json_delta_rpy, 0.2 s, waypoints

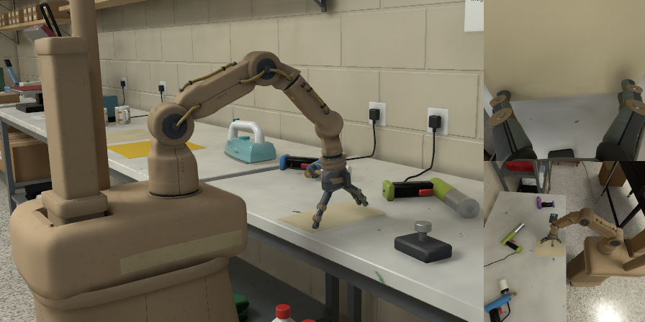R 453 -82 17, 16 1 -99, 98 7 16, 106, tips 0 -80 112, 10 79 113, -10 79 112. Camera -465 -1129 445, 51 83 -20, 85 -53 -4

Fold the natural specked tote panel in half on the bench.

{"arm": {"position": {"x": -12.7, "y": -1.6, "z": 4.0}, "rotation": {"roll": 0.0, "pitch": 1.9, "yaw": -0.7}, "thumb": {"thumb_x": 0.0, "thumb_y": 13.9, "thumb_z": 9.2}, "index": {"index_x": 0.0, "index_y": -12.9, "index_z": 8.9}, "middle": {"middle_x": 0.0, "middle_y": -12.6, "middle_z": 8.8}}}
